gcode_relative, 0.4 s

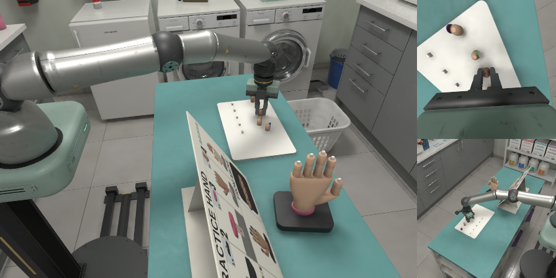R 717 264 27, 0 0 -100, 92 -39 0, 16. Base. Camera 451 -583 623, 6 77 -64, 99 -12 -5

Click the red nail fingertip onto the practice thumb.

G91 G1 X0.1 Y0.3 Z29.3 A0.0 B0.0 C0.0 S0.0
